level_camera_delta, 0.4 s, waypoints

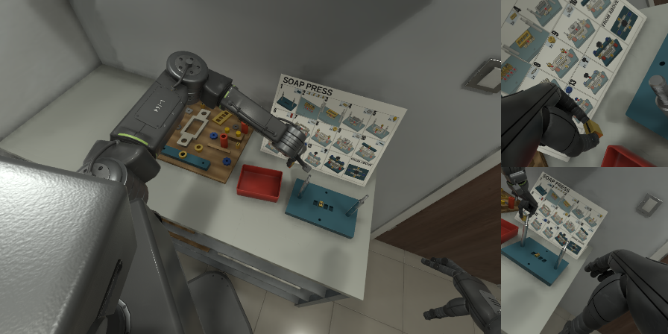R 375 502 52, -21 96 19, 31 -12 94, 81, tips 13 -10 103, 18 89 104, 3 90 105, -11 90 102, -24 88 86. L 165 639 445, -15 99 0, -67 -10 -74, 6, tips 13 -26 104, 13 -51 105, 6 -37 52, -8 -36 47, -18 -35 43. Base. Camera 753, 3 83 55, 100 -4 0

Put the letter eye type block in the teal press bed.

R500500499500500500500t500500500 L606527421500466507494t502486495i503514495m500500500r500501500l500500500 B500500500
